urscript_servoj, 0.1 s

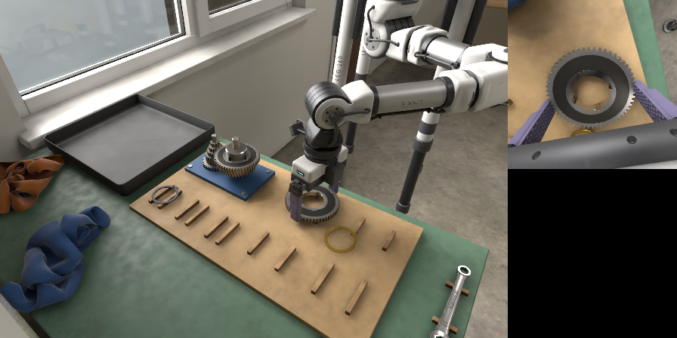R joints -57 95 90 108 85 88 56, 720 22 35, 0 -1 -100, -96 28 0, 109. Torso joints 555. Camera 1232 205 545, -66 -43 -62, -53 85 -3
servoj([-0.9925, 1.6548, 1.5749, 1.8811, 1.4834, 1.5350, 0.9717])
rq_move(3)
set_torso([0.555])

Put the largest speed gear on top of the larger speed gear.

servoj([-0.9918, 1.6625, 1.5653, 1.8801, 1.4730, 1.5421, 0.9716])
rq_move(35)
